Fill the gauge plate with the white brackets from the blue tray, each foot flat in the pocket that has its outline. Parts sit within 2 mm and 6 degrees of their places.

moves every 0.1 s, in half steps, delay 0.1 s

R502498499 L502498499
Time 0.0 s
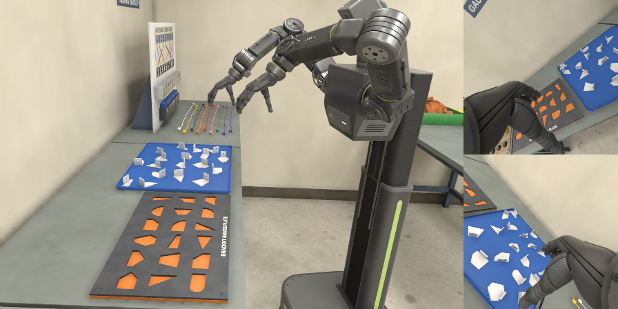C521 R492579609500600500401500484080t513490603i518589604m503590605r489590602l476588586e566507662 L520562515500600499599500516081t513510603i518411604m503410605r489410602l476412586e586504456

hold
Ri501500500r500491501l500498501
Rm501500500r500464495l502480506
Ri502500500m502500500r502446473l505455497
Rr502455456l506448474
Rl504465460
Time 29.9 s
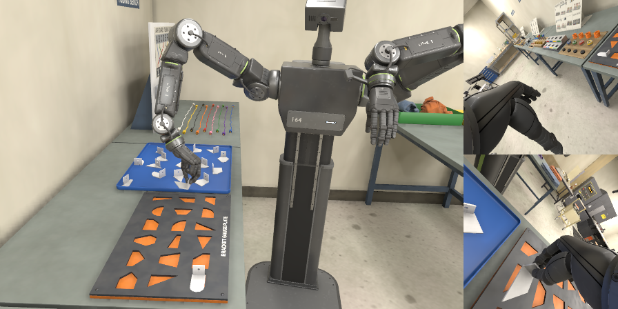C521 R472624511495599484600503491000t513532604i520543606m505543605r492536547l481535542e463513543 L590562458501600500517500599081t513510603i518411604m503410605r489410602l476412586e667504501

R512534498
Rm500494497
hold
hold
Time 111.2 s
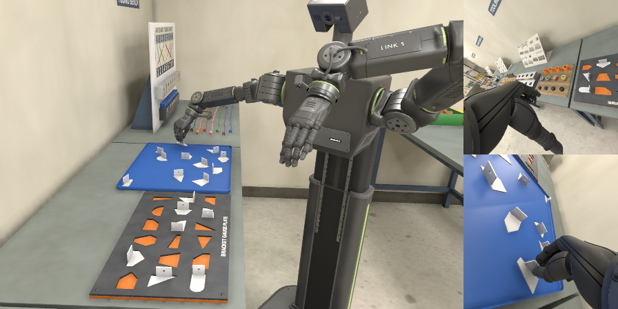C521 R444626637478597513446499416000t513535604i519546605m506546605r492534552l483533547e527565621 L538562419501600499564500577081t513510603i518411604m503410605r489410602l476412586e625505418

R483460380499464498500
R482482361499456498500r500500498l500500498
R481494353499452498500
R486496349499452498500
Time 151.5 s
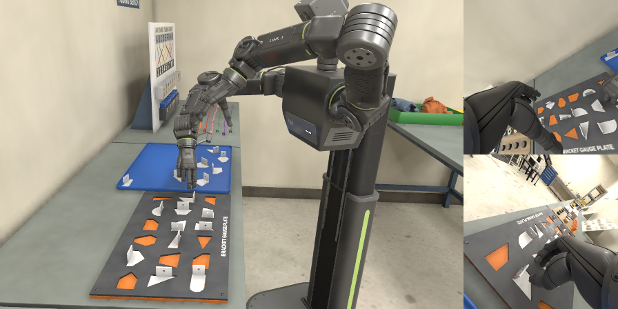C521 R469625515498600499517499402021t513522605i520555605m505556605r491534555l482532550e483559609 L490562469500600499594500534081t513510603i518411604m503410605r489410602l476412586e565504424

R453500642501492497500
R452498640502492499500
R452498640504492499500
R454498637
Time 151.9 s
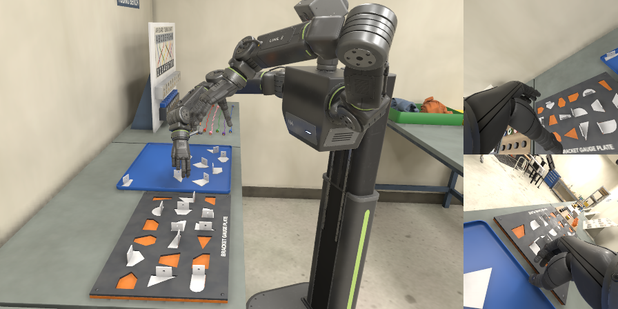C521 R461625537499600499522499402021t513522605i520555605m505556605r491534555l482532550e491559622 L490562469500600499594500534081t513510603i518411604m503410605r489410602l476412586e565504424

R458500627503494497500
R463502610e528496534
R473512581502496499500e515498518
R484524553
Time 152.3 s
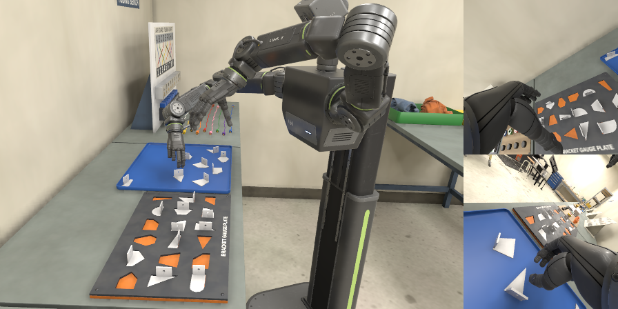C521 R454625557500600500524500403021t513522605i520555605m505556605r491534555l482532550e496559629 L490562469500600499594500534081t513510603i518411604m503410605r489410602l476412586e565504424

R494522528
R498514511
hold
R502500499500500500500
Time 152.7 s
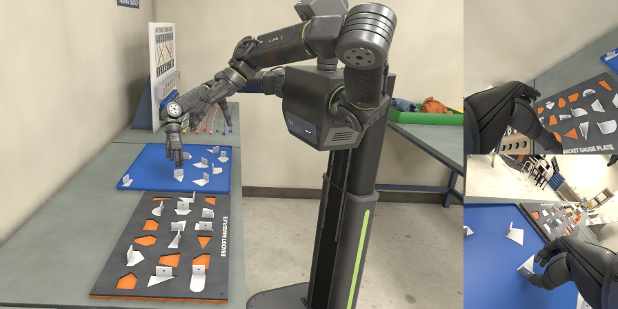C521 R453628562500600500525500403021t513522605i520555605m505556605r491534555l482532550e496560629 L490562469500600499594500534081t513510603i518411604m503410605r489410602l476412586e565504424

hold
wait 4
R503498497
hold
hold
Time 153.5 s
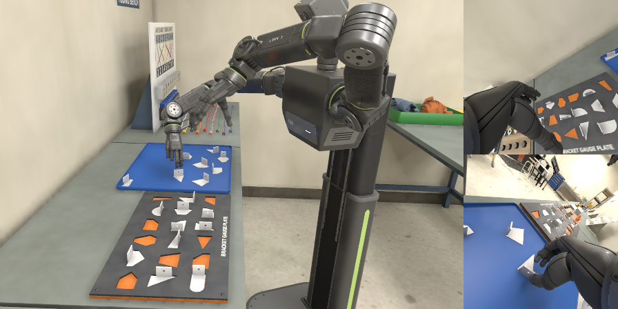C521 R453628561500600500525500403021t513522605i520555605m505556605r491534555l482532550e496560629 L490562469500600499594500534081t513510603i518411604m503410605r489410602l476412586e565504424

R504498499
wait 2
R504510499t500504500i500497500m500497500
R504522499t500506500i500495500m500495500
R502532499t499506500i500494500m500495500
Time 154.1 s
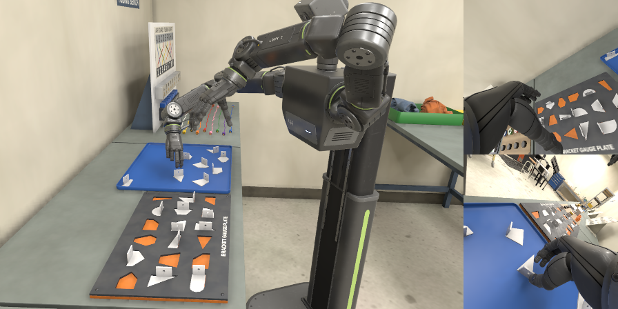C521 R453629561500600500525500403018t513524605i520554605m505555605r491534555l482532550e496560629 L490562469500600499594500534081t513510603i518411604m503410605r489410602l476412586e565504424

R502534499t499506500i499494500m500495500
R502528499t500506500i499494500m500495500
R504520499t500506500i500494500m500495500
R502510499t500506500i500494500m500495500
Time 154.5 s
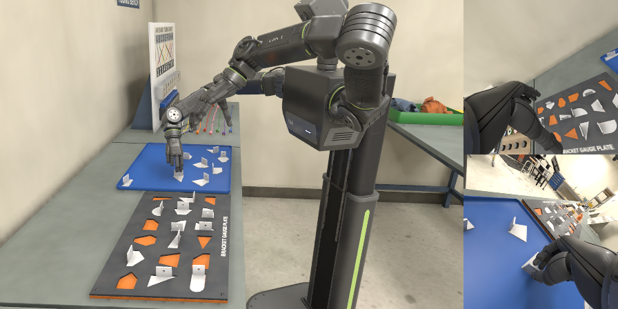C521 R453634561501600500525500403004t513531605i520547606m505549606r491534555l482532550e496563628 L490562469500600499594500534081t513510603i518411604m503410605r489410602l476412586e565504424

Rt500505500m500495500
Rt500504498m500499499
Rt501509496i498495498m500497498r500500499l500501499
Rt502515494i498493497m500495497r500500497l500500498
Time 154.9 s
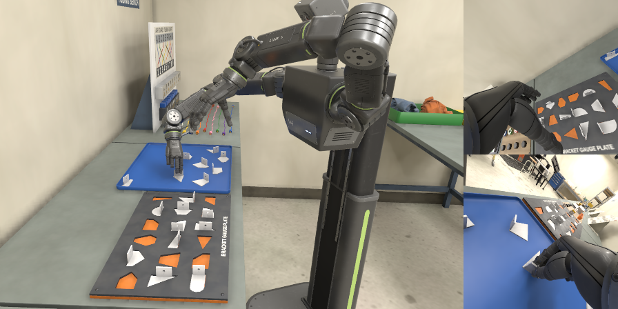C521 R453635561500600500525500403000t512533605i520545606m505546606r491534555l482532550e495563628 L490562469500600499594500534081t513510603i518411604m503410605r489410602l476412586e565504424

R503496501t502516494i498492497m500494497l501500498
R502476499l501500498
R505452496r500500498l501500498
R510428475498502501500i498492496r500500498
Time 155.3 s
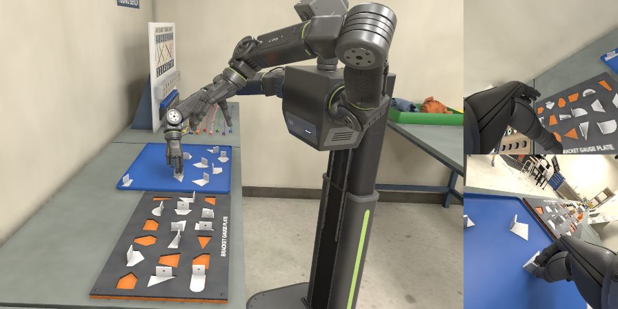C521 R453634561501600500525500403000t512534605i520544606m506546605r492534552l483533548e496562628 L490562469501600499594500534081t513510603i518411604m503410605r489410602l476412586e565504424

R519418448
R529434414497506499500r500500498l500500498e480476480
R539460387497510497500e469486465
R544482368496512495500e458494445
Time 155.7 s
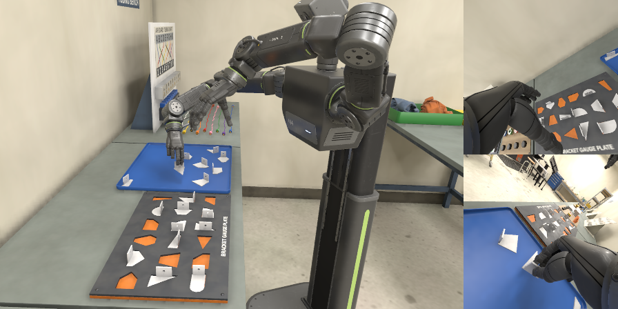C521 R456623553500600499523499403000t512534605i521544605m506546605r492534550l483533546e494558627 L490562469500600499594500534081t513510603i518411604m503410605r489410602l476412586e565504424

R548492360493512494500r500501498l500501498e458502439
R549496358492512495500e453502428
R551498359492514495500
R551498359492514497500
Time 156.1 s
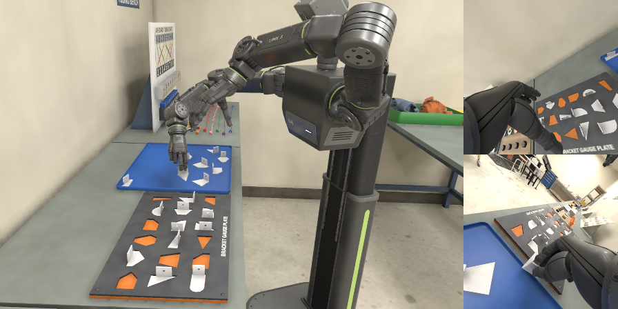C521 R463622531503600497516496401000t512534605i521544605m506546605r492535548l482534544e487558616 L490562469501600499594500534081t513510603i518411604m503410605r489410602l476412586e565504424

R551498359492514497500t503515494m499493496r500501499l500501499
R551496357492512497500e460500395
R551498357492512497500e464498388
R549498358492514497500e469492385
